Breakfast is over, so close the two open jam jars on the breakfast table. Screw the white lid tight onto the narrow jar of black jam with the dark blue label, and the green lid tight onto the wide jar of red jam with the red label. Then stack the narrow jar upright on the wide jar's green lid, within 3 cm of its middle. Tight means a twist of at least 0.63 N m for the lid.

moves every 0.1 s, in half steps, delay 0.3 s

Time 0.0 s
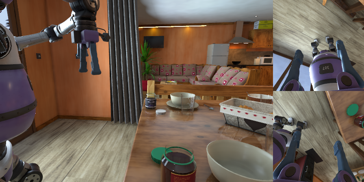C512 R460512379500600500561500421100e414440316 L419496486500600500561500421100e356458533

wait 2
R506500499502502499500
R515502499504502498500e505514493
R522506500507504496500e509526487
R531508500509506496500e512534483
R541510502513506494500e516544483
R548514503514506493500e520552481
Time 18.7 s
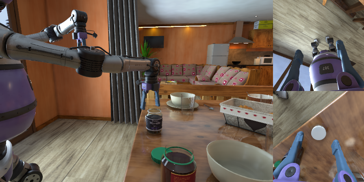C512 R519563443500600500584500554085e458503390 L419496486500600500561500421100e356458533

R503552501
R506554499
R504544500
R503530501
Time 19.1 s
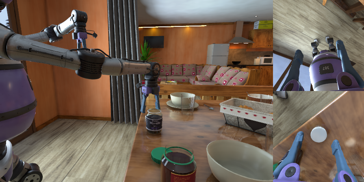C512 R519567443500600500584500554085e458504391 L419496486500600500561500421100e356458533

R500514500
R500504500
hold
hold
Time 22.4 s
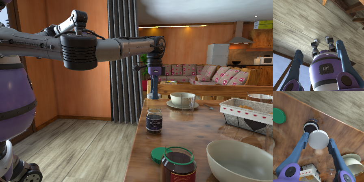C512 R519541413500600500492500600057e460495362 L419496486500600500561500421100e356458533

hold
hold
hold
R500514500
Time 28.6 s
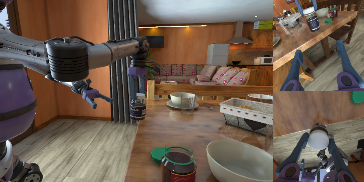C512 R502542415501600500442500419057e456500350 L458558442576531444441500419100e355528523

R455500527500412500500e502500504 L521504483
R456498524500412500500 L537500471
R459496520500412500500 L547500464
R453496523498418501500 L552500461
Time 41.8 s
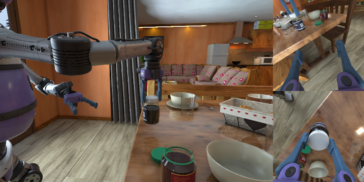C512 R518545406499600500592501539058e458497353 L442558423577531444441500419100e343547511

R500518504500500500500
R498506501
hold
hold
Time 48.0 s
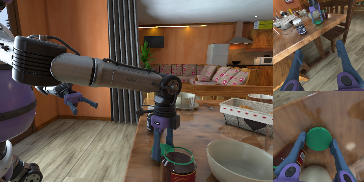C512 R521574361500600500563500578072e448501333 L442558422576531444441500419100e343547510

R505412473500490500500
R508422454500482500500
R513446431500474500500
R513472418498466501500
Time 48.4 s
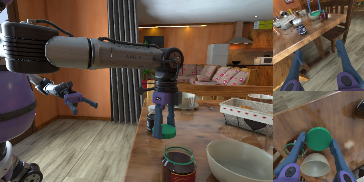C512 R522553360500600500562500578072e447494330 L442558422576531444441500419100e344547511

R512494416498466501500
R511508423500472500500
R508518447500480500500
R505524473
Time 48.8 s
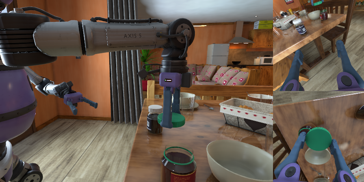C512 R524541348500600500549499587072e446491328 L442558422576531444441500419100e344547511

R502518490497496499500
hold
hold
hold
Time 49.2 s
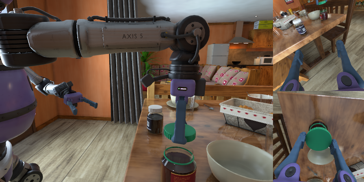C512 R526543334500600501532499595072e446491328 L442558422576531444441500419100e344547511

hold
R501514502
R502526504
R500532504
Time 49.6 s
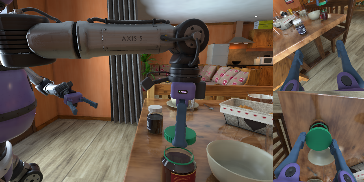C512 R526545333500600500531500595072e446491328 L442558422576531444441500419100e344547510

R499530503
R499524503500504500500
R501516502500508500500
R500512500500514500500
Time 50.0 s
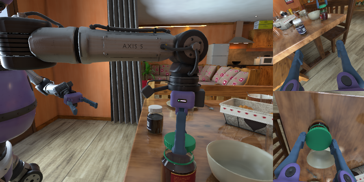C512 R526551334500600500531500595072e446493328 L442558422576531444441500419100e344547510

R499512498500518500500
R500516500502526499500
R502512499502534499500
R501506502500544500500
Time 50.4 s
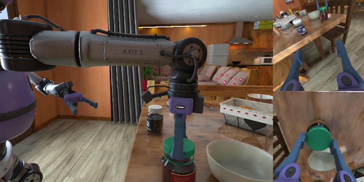C512 R526554334500600499539501592072e446494328 L442558422577531444441500419100e344547511

R502508504500554500500e502496504
R502510504500570500500
R501510502500584500500
R503512501502592499500
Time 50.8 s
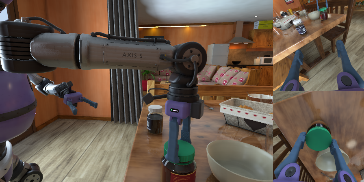C512 R526555334500600500559500580072e446495329 L442558422577531444441500419100e344547511

R503512501502598499500
R502512504500602500500
R502512504500602500500
R502512504500602500500
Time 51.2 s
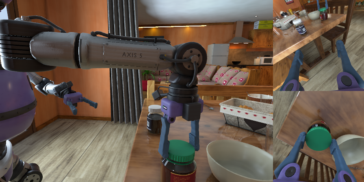C512 R526555334500600500597500523072e446494329 L442558422577531444441500419100e343547510

R504512503500602500500
R504510503500602500500e500496500
R504510503500602500500
R504510503500602500500
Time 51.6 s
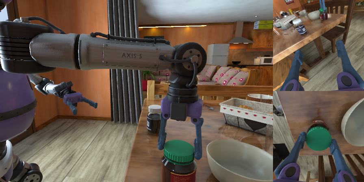C512 R526556333500600500585500448072e446495329 L442558422577531444441500419100e343547510

R503510501500602500500
R502510499500602500500
R503508496500602500500
R503508496500602500500
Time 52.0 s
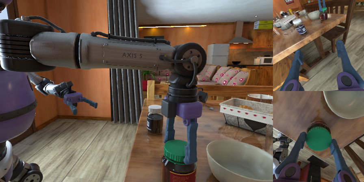C512 R526556334500600500524500403072e446494329 L442558422577531444441500419100e344547511

R501508497500602500500
R499508498500602500500
R501508497501604502500
R499508498501602502500e504496503
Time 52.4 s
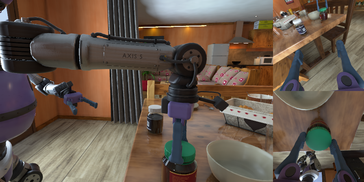C512 R526556334500600500450500414072e446495329 L442558422577531444441500419100e344547511

R499508498500602500500
R499506498500602500500
R499506498500602500500
R500506500500602500500
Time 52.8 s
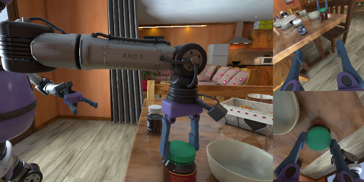C512 R526556334500600500403500474072e446495329 L442558422577531444441500419100e344547510

R500506500500600500500
R502506499500584500500
R502506499500562500500
R500506500500534500500
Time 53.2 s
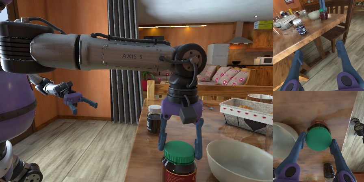C512 R526556334500600500409500541072e446495329 L442558422577531444441500419100e344547510

hold
hold
R502480499
R497456504501494502500
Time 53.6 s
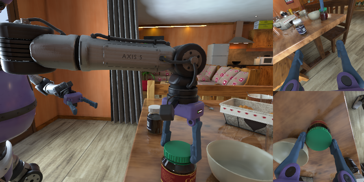C512 R526556334501600500438500578072e446495329 L442558422577531444441500419100e344547510

R478444524500468500500
R454450547499438498500
R441466562500420500500
R440482568501414502500
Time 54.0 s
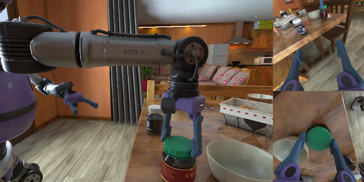C512 R526553334499600500437500577072e446494328 L442559422576532444441500419100e344547510

R440492569501412502500
R442496568501412502500
R445496569503412501500
R445498569501412502500
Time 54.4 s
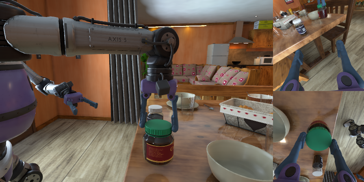C512 R513546348501600499403501524072e439489319 L442558422576531444441500419100e344547511

R443496570501412502500
R440496569501414502500
R438496568500414500500
R437496571500412500500
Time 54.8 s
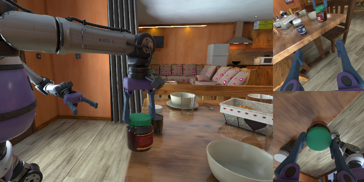C512 R500547363500600499409500458072e436487316 L442558422576531444441500419100e344547511

R439492570501414502500
R440490569501414502500e516504514 L502500499
R440492569501414502500 L513500491
R440494568500412500500 L528498480
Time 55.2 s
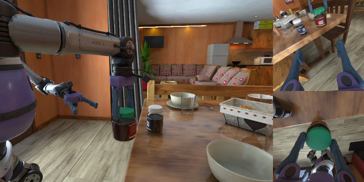C512 R487547379500600499455500411072e436488316 L442558422576531444441500419100e344547510

R440496568500412500500 L541498471
R441496567501416502500 L549496465
R440496568501428502500e529516537 L550500462
R439496566502442499500 L547502464e548472465
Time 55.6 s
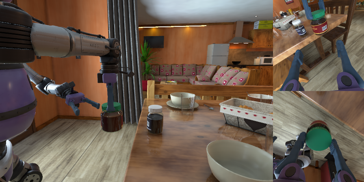C512 R474546394501600499521499402072e440490320 L446558419576531444441500420100e346546508

R449496550502466499500 L537502471e541466475
R462500532 L526500481e528476480
R480500514 L513502489e512492488
R493498504 Le503498496
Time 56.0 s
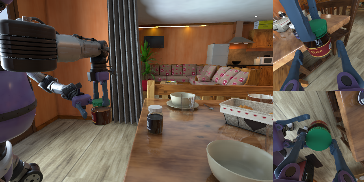C512 R460546409501600500566500425072e446494329 L457558411576531443441500420100e357541499

R498496501500500500500
hold
L500500500500500500460
L500500500500500500460
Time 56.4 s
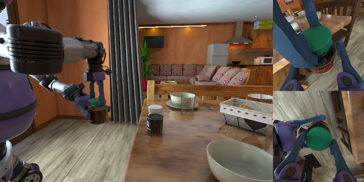C512 R457546411500600500567500426072e448495332 L460559409576531444441500419100e360538496

L500500500500500500460
L497500499500500500460
R500496500500504500500 L497500499500500500490
R500494500500520500500 L499500498499500498490
R500494500500538500500 L500500500499500498490
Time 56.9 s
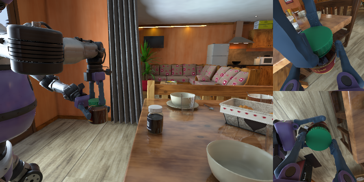C512 R457546411500600500567500426072e448495332 L460559409576531444441500419093e360538496

R500496500502548499500 L498500501
R501496502502550499500
R498494501501550502500
R497496504501548502500 L504498498500494500490
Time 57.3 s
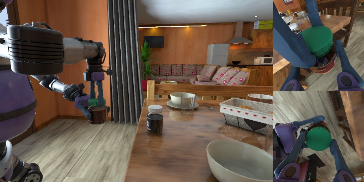C512 R457546411500600499558499418072e448496332 L460559409576531442439499421093e361537497

R497496504503532501500 L504498498501494502490
L505498496501496502490
L505498496500496500490
L505498496498494501490
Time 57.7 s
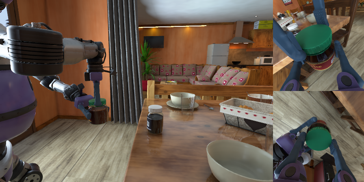C512 R457547411501600499526499404072e448496332 L459559410576531442439500421086e360537498

L503498496498494501500
hold
R495496504503506501500
R495496504503516501500 L504498494
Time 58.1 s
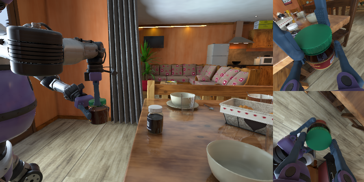C512 R457546411501600499523499403072e448496332 L459559410575531442439500421085e361537498

R495496503503526501500 L505498493
R495496503503522501500
L506496495
hold
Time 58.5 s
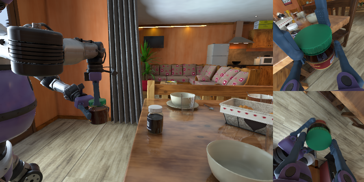C512 R457546411501600499518499402072e448496332 L459559410575530441438500421085e361537498

hold
L505498497501492502515
hold
hold
L505498496498494501500
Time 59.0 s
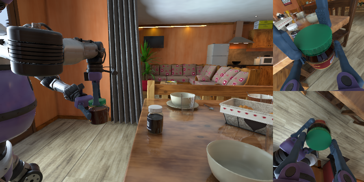C512 R457546411501600499513499401072e448496332 L459559409575531441438500421085e361536498

R503496496 L499498498
R520490486500500500500 L487498509
R537484471500506500500 L471498519
R557486452500522500500 L454500529e457532530
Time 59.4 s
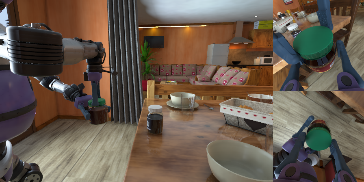C512 R457547411500600500510500401072e448496332 L460559409576531443440500420100e361537496

R571492436499540498500 L445500538e444540536
R573496422499556498500 L444500541e445534538
R571494414499564498500 L449500536e451524537
R571494414499564498500 L460500528e462516527
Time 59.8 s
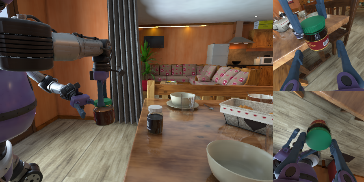C512 R467545403500600500498500400072e445493327 L452559414576531443441500420100e355542501

R571496418500566500500 L474500519
R569494419500566500500 L487500509
R566488421499566498500
R564488422499566498500
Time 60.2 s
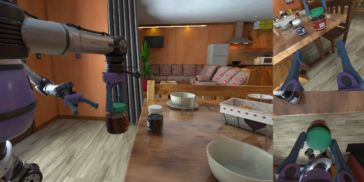C512 R483545384500600500452500412072e438488319 L442559421577531444441500419100e344547508

R566490421499566498500
R566494421499564498500
R566494421497564499500
R566496421497566499500
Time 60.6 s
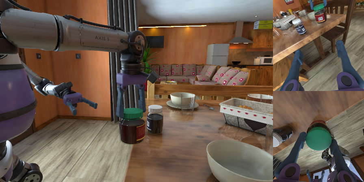C512 R496544369500600501418500443072e436486316 L441559422576531443441500420100e343548510

R568498420499566498500
R572502420499564498500
R570508425499560498500
R545530451499540498500
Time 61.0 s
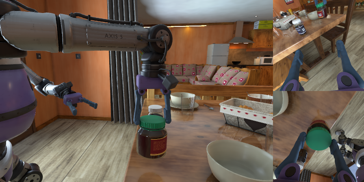C512 R512544348499600500400499496072e438488318 L442559422576531443441500420100e343548510

R519550480497518499500
R506546495497506499500e508508512
R502528499
R501508502 L498500501
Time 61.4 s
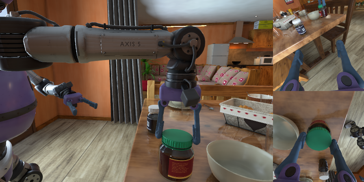C512 R525550335500600501406500533072e444493326 L442559422576531443441500420100e343548510

hold
R499498503
hold
R498502501501500502527
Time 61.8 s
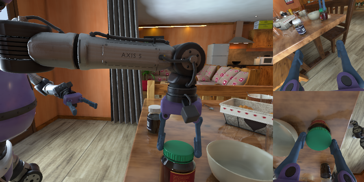C512 R525556334500600500406500535072e445494328 L441559422576531443441500420100e343548510

hold
hold
R501500502
R500496500
R502476499
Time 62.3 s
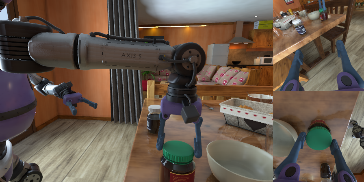C512 R525556334500600500406500535082e446494328 L441559422576531443441500420100e343548510

R502454504500498500500
R498446532500496500500
R491452564500494500496
R490468588500490500500
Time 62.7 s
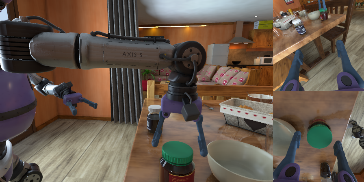C512 R525555334499600500406499535099e446494328 L441559422576531443441500420100e343548510

R491486600500488500494
R493496608500488500504
R493498608500488500508
R489496610500488500500e523504538
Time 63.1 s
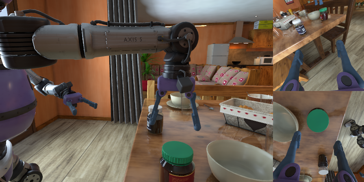C512 R524543347500600500405500530099e446492328 L441559422576531443441500420100e343548510

R489492610500488500500
R491494609501488502500
R494498606501488502496
R494500601500488500500
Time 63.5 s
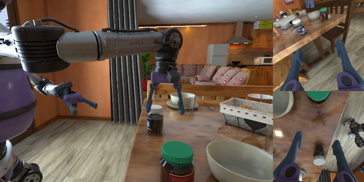C512 R522543371500600499402500521091e451494336 L441559422576531443441500420100e343548510

R491502596502490499500
R490502574502492499500
R492498551500494500500
R495498527
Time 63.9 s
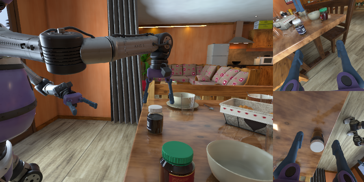C512 R521542394500600500401500512087e456496348 L441559422576531443441500420100e343548510

R499500507500500500503
R500500500502500499503
R500500500502500499503
R500500500500500500497
